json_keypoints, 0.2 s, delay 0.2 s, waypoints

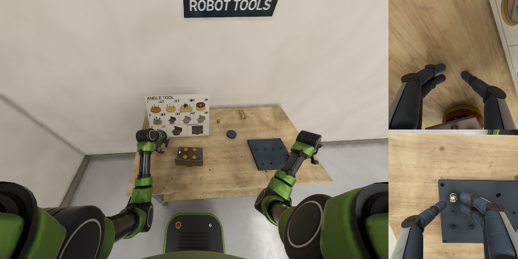R 454 -597 63, 0 0 -100, -17 99 0, 25, tips 0 -21 145, 12 21 147, -12 21 147. L 544 202 33, 0 0 -100, 84 -54 0, 28, tips 0 23 146, 12 -22 147, -12 -22 146. Base. Head 0 52. Camera 109 -1 786, 62 0 -79, 0 -100 0
{"right": {"points": [454.0, -596.7, 183.1, 457.5, -618.9, 63.1, 449.8, -574.4, 63.1], "thumb": [0.0, -21.4, 145.4], "index": [11.5, 21.0, 146.6], "middle": [-11.5, 20.7, 146.9]}, "left": {"points": [544.5, 201.6, 152.9, 564.4, 188.8, 32.8, 523.8, 214.5, 33.0], "thumb": [0.0, 23.2, 145.7], "index": [11.5, -22.4, 147.0], "middle": [-11.5, -21.6, 146.3]}, "base": [0.0, 0.0, 0.000], "head": [0.001, 0.901]}

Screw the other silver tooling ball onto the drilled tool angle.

{"right": {"points": [454.0, -599.5, 172.1, 457.4, -621.6, 52.1, 449.8, -577.4, 52.1], "thumb": [0.0, -21.4, 145.5], "index": [11.5, 20.9, 146.7], "middle": [-11.5, 20.6, 146.9]}, "left": {"points": [544.5, 202.3, 152.5, 564.3, 189.5, 32.4, 524.1, 215.0, 32.5], "thumb": [0.0, 23.3, 145.6], "index": [11.5, -22.5, 147.0], "middle": [-11.5, -21.7, 146.3]}, "base": [0.0, -0.1, 0.000], "head": [-0.014, 0.897]}
